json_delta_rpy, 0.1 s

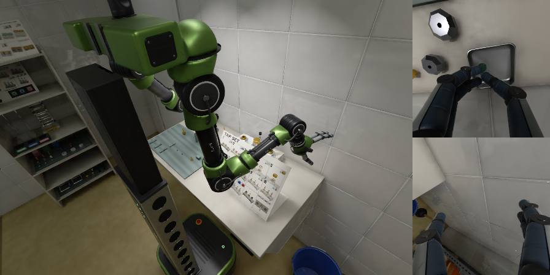R 539 -436 294, 78 -37 -50, 51 -9 86, 126, tips 0 -75 146, 12 74 147, -12 74 147. L 618 456 78, -2 -5 -100, 24 97 -5, 0, tips 0 8 145, 12 -8 146, -12 -5 145. Base. Camera -227 -632 939, 48 63 -61, 73 -67 -12

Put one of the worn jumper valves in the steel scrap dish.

{"left": {"position": {"x": 0.1, "y": 0.1, "z": -7.0}}}
